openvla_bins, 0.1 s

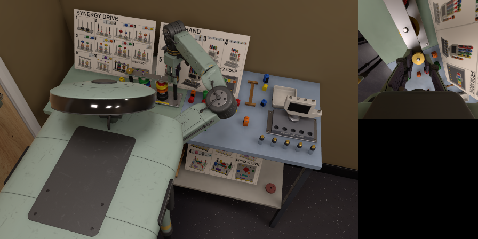R -18 -190 1434, 0 62 79, 60 -63 49, 27. Base. Camera 1175, 0 -61 -79

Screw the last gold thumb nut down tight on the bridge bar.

129 128 128 128 129 129 1 128 128 128
